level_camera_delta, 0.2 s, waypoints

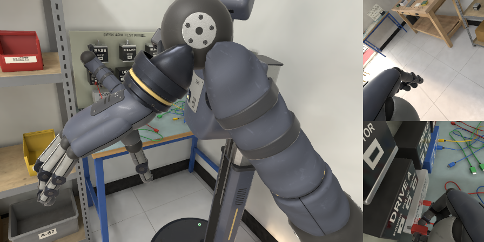R -442 465 1292, -52 74 42, 83 32 46, 3, tips 16 32 124, 16 57 126, 7 44 66, -10 42 58, -22 41 53. L -87 225 248, 0 100 0, 97 0 22, 96, tips 15 12 123, 21 -106 124, 4 -106 125, -13 -107 122, -28 -104 102. Base. Camera 666, 4 46 89, 100 -9 0

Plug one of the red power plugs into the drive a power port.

R497499505494506497497t501506498i501494498m500500500r500500500l500500500 L500500500 B500500500
